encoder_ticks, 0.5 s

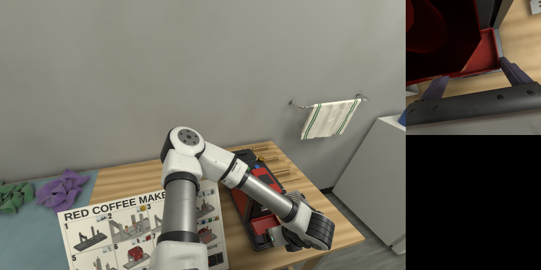R joints 3 101 111 128 113 84 44, 502 -323 59, 42 1 -91, 2 -100 0, 99. Torso joints 670. Base. Camera 256 -21 680, 80 -19 -57, -23 -97 0
2081,3194,3313,3508,3335,3007,2549,99,670,0,0,2048

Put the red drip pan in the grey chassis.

2085,3186,3325,3504,3348,3004,2545,89,670,0,0,2048
